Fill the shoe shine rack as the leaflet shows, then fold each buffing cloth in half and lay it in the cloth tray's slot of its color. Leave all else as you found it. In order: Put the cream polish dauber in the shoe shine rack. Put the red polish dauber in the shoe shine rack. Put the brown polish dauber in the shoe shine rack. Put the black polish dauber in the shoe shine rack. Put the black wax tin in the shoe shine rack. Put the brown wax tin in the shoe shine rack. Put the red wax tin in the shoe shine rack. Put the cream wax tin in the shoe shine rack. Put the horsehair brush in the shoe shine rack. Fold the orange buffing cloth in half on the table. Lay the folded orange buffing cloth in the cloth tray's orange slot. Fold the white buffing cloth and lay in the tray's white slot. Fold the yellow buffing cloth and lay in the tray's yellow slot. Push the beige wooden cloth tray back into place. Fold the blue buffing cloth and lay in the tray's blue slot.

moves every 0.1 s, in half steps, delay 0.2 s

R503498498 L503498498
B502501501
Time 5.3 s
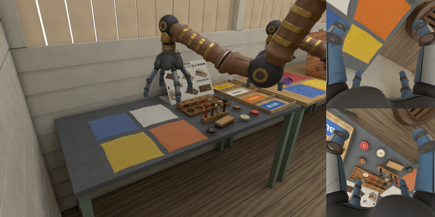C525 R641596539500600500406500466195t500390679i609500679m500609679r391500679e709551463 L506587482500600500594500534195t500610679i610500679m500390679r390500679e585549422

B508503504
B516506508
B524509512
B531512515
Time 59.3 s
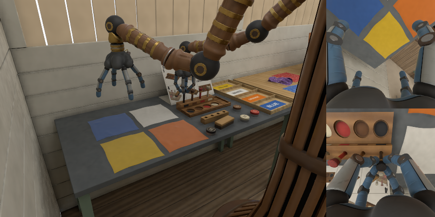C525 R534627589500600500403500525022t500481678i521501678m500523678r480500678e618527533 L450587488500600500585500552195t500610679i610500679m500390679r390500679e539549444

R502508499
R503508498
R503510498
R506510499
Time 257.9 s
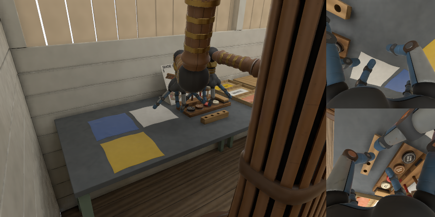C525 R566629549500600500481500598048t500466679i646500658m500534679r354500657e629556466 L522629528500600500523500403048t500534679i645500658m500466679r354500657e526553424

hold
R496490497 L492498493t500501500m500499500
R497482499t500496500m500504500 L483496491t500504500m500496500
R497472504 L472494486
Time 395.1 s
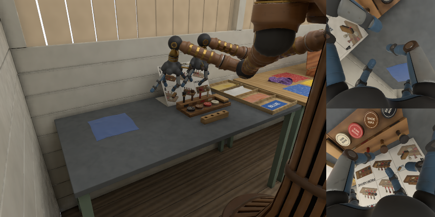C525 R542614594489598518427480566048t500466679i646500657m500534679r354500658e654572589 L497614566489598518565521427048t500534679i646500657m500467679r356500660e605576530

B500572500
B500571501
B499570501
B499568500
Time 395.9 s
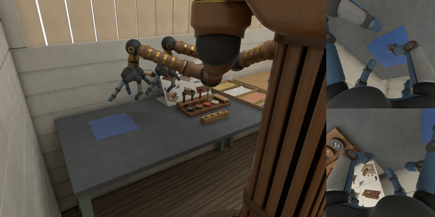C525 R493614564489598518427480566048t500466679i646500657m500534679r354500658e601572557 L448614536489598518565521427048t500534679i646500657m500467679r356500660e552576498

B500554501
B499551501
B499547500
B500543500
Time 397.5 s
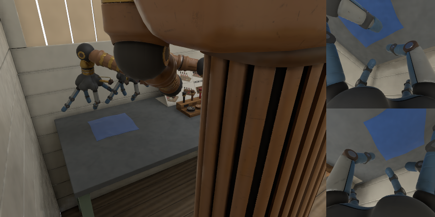C525 R449614537489598518427480566048t500466679i646500657m500534679r354500658e557572530 L404614509489598518565521427048t500534679i646500657m500467679r356500660e508576471

hold
R500504500t500496500m500504500 L499504498t500504500m500496500
R499510503497500499500 L499512503497500499500
R498520505496500497500 L497520506496500497500
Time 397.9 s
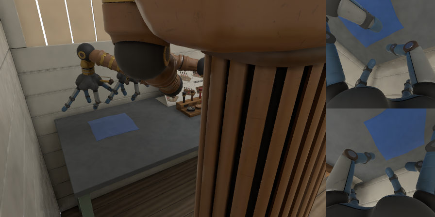C525 R449614537489598518427480565049t500465679i646500657m500534679r354500658e557572530 L403614509489598518565521427049t500535679i646500657m500466679r356500660e508576471

R495528507495500496500 L493526508495500496500
R493536508494500497500 L491534509494500497500
R493538508494500497500 L492538511494500497500
R493538508494500497500 L493540513494500497500
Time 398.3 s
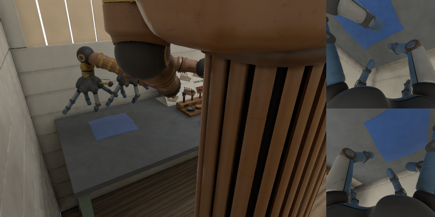C525 R448621539492599513427485566056t500462679i646500657m500538679r354500658e555573529 L402620512492599513565516426055t500538679i646500657m500463679r356500660e505577471

R491538509494500497500 L494540510493502495500
R494540510493500495500 L494540510494502494500e475498505
R497540511493502495500e483498494 L492540511495500496500
R496540509494500497500 L493540513494500497500
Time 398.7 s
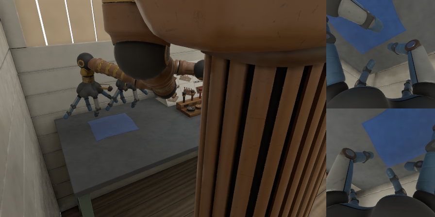C525 R446630542496600508426492567056t500462679i646500657m500538679r354500658e552575526 L401630514496600508565509425055t500538679i646500657m500463679r356500660e500578471

R496538509494500497500 L494538510494500497500
R495540507494500497500 L495538507494500497500
R497540506494500497500 L498540508494500497500
R500540504 L498542505496500497500
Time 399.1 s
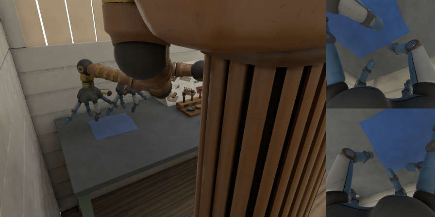C525 R445639544499600502426498568056t500462679i646500657m500538679r354500658e549575525 L399639517499600502566503425055t500538679i646500657m500463679r356500660e495578471

R500540504 L498542505
R500542500500500500500 L499542503
R501542497 L499540498e488508495
R501536497 L501536497
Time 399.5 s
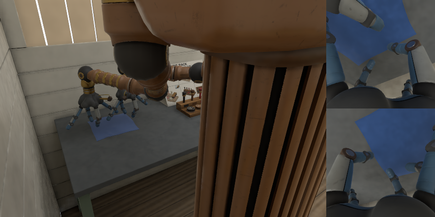C525 R445649545500600500426500568056t500462679i646500657m500538679r354500658e547578522 L399649519500600500566500425056t500538679i646500657m500463679r356500660e492581469

R502526499 L502526499
R502516499 L502518499500500500500
R502508499 L502510499
R503504498
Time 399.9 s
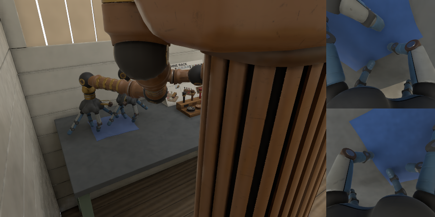C525 R445655545500600500426500568056t500462679i646500657m500538679r354500658e546580520 L399655519500600500566500425055t500538679i646500657m500463679r356500660e491583468

hold
R502498499
hold
hold
hold
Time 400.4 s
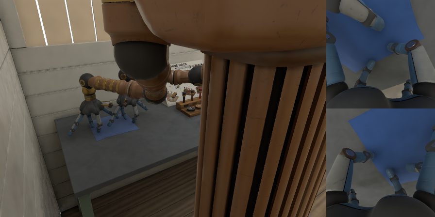C525 R445656545500600500426500568056t500462679i646500657m500538679r354500658e546580520 L399656519500600500566500425055t500538679i646500657m500463679r356500660e491583468

hold
R501500497 L501500497
L501502497
R501502497
R502502499 L502500499
R503502498 L502502499
Lm500499500
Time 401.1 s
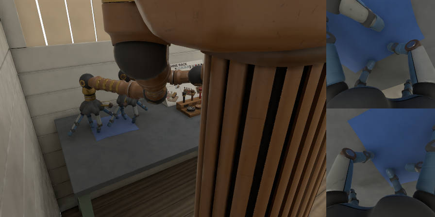C525 R445657545500600500426500568056t500462679i646500657m500537679r354500658e546580520 L399656519500600500566500425055t500538679i646500657m500463679r356500660e491583468

hold
R501502497
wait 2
R501498497
R501494497
R498494497
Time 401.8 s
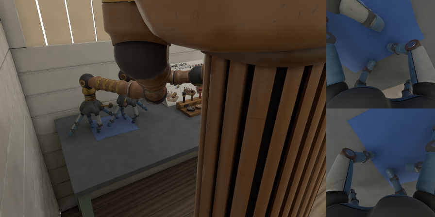C525 R445656545500600500426500568056t500462679i646500657m500538679r354500658e546581520 L399657519500600500566500425056t500538679i646500657m500462679r356500660e491583468

R494496494
R494498494
R494500494 Lm499499501
Lt500499500
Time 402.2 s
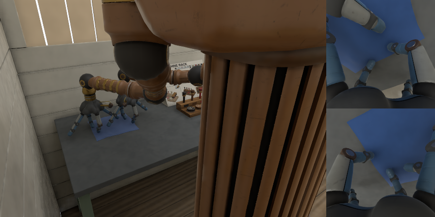C525 R444656544500600500426500568056t500462679i646500657m500538679r354500658e545580520 L399657519500600500566500425056t500538679i646500657m500462679r356500660e491583468

R498500497
R501500497
hold
hold
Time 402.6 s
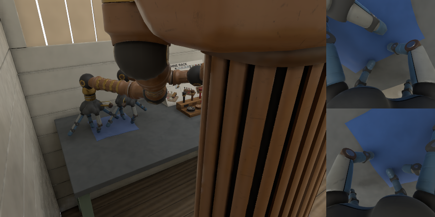C525 R443656544500600500426500568056t500462679i646500657m500538679r354500658e544580519 L399657519500600500566500424055t500537678i646500657m500463679r356500660e491583468

hold
R502500499 Lt500500499
Lm500498501
R502502499
hold
Lt500500501
hold
R501500497
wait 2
Lt500501500
hold
Lm501497501
hold
Rm500500499
Rt500505500m500495500 Lt500496500m500504500r498500498
R504502495 L503502494m500505500
R506502494t500505500 L506502490t500495500
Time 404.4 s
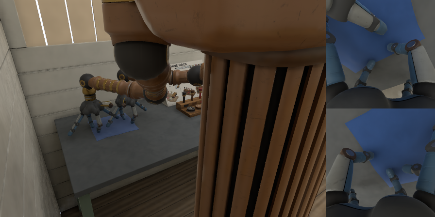C525 R443657544500600500426500568054t500463679i646500657m500537679r354500658e544580519 L399657519500600500566500425054t500537679i646500657m500463679r356500660e491583468

R508502493t500499500m500495500 L506502490t500495500m500501499
R507502492m500494500 L507502492t500495500m500501499
R507502492m500493499 L507502492t500495500
R509504491t500504499m500494497r501500500 L507502492t500495500
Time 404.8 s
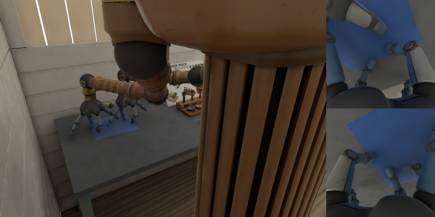C525 R444656543500600500426500568049t500466679i646500657m500534680r354500658e546581519 L399656518500600501566501425048t500531679i646500657m500464679r357500660e493584467

R509504491t500509497i497500503m500490495r503500503 L507502492t500495500
R507502492t500511496i492500507m500486493r507500506 L505502493t500495500m500501500
R506500494i491500508m500490495r508500506 L505502493t500495500
R509498495i491500507m500494497r510500508 L507502492t500495500
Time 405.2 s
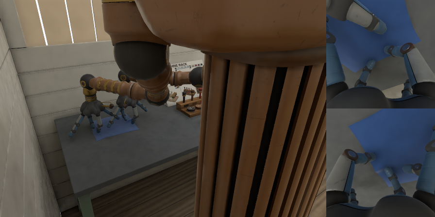C525 R445657542500600500426500568036t500470677i645500659m500526677r355500659e547582519 L401656516500600500566500425042t500525679i646500657m500463679r357500660e494585467

R508496493t500502500i491500507r508500506 L507502492t500495500
R508498493i492500505m499498500 L509502491t500495500
R500498500t500496504i511500490m499507506r485500488 L500498500500500500500t500495500
R498498501t500498504m500506506r484500487 Lt500495500
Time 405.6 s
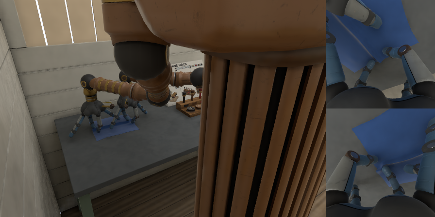C525 R446657541500600500426500568022t500477675i634500668m501519673r369500670e549583519 L402656515500600500566500425037t500519679i646500657m500463679r357500660e495586466

Rt500500503m500503504 Lt500494500
Rt500503501m500498501 Lt500494500
Rt500505500i502500499m500496500 Lt500494500
Rt500505500m500495500 Lt500494500
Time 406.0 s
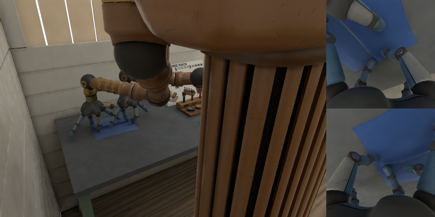C525 R446657541500600500426500568028t500476679i645500658m500524679r355500659e549583519 L401656516500600500566500425029t500513679i646500657m500464679r357500660e495585467

Rt500501500m500495500 Lt500494500
Rm500495500 Lt500493500
Rm500495500 Lt500495498i499500501m500506498
Rm500495500 Lt500493495i496500503m500512496r501500500
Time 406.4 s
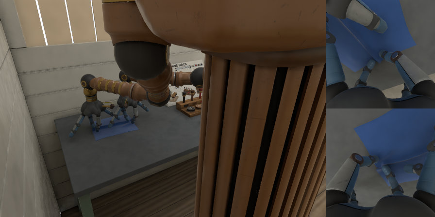C525 R446656541500600500426501568021t500478679i646500657m500519679r354500657e548583519 L401656516500600500566500425021t500505680i646500657m500464679r357500660e494585467

Rm500495500 Lt500492493i492500507m500515494r505500504
Rm500494500 Li492500506r508500506
Rm500493499 L501498497t500497498i492500506m500506498r506500505
Rt500504498m500495497 Li492500506r504500503
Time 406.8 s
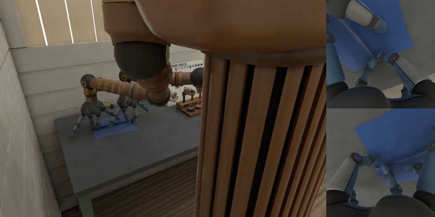C525 R446656541500600500426500568017t500477679i646500657m500514680r354500657e548583520 L401656516500600500566500425001t500497674i640500663m500476675r365500667e494585467

R503504496t500508497i497500502m500490494r504500504 Li492500505r501500501
Rt500511496i493500506m500487492r507500506 Lt500497499i492500505m500505498r502500501
Rt500509496i492500506m500488493r507500506 Li492500505
Ri492500506m500491495r508500506 Lt500496500i492500505r501500501
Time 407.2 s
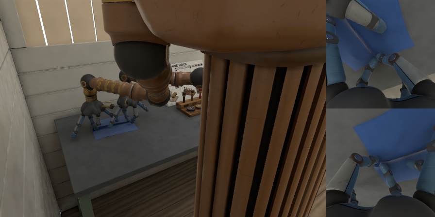C525 R446657541500600500426500568005t500482677i644500659m500507677r356500659e548583519 L401656516500600500566500425001t500497675i630500669m500476675r369500670e495586467

Ri492500506r508500506 Li492500505r504500502
Ri492500505r508500506 Lt500496499i495500503m500506497
Ri492500505r508500505 Lm499507497r503500501
Ri492500505r508500505 Lt500496498r504500502
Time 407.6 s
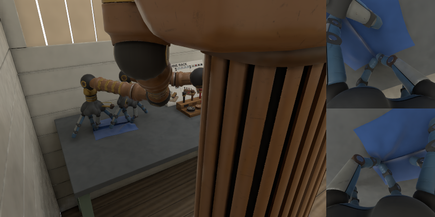C525 R446657541500600500426500568000t500485676i633500668m500505676r367500668e548583519 L401656516500600500566500425001t500496676i621500675m501475676r374500673e495585467

Ri492500505r507500504 Lr505500503
R502496499i491500505r508500504 L502496499r506500503
R503492498i491500504 L502492499t500496498
R503490498i493500503r506500503 L501488497
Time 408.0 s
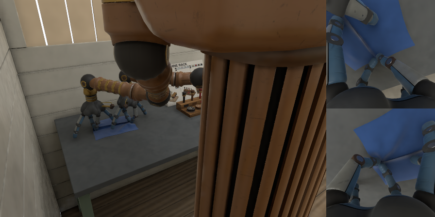C525 R446657541500600500426500568000t500485676i624500673m500505676r375500673e548583519 L401656516500600500566500425001t500495677i620500676m501475676r378500675e495585467

R502488499r506500503 L501488497r502500501
R501486497i498500501 L502486499m499508496r502500501
R503484496 L502484499
R503482496 L501482497
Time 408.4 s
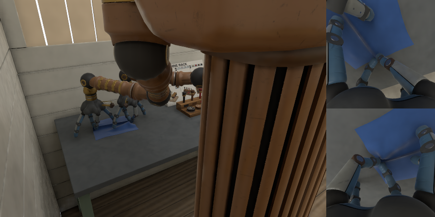C525 R446655541500600500426500568000t500486676i617500676m500505676r382500676e549583520 L401654516500600500566500425001t500495677i620500676m501475677r382500677e495585467

R502480499 L503482496
R500480500 L503482496r501500500
R500480500 L501480497
R501480497 L499480498
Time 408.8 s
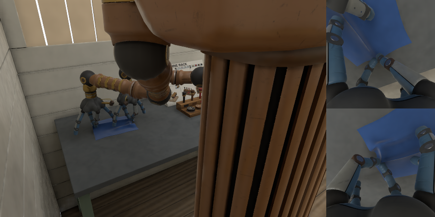C525 R447651541500600500426500568000t500486676i616500677m501505676r384500677e549582521 L402651516500600500566500425001t500495677i620500676m501475677r383500677e495584468

R501480497 L501482497
R499484498 L502484499
R501488497 L503486501
R501490497 L500490500
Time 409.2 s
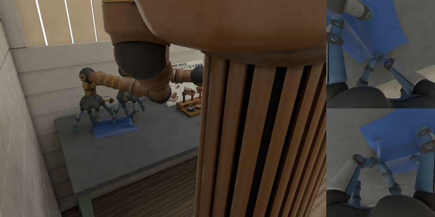C525 R446647541500600500426500568000t500486676i616500677m501504676r384500677e549580521 L402647515500600500566500425001t500495677i620500676m501475677r384500677e496583468

hold
hold
L501498497
hold
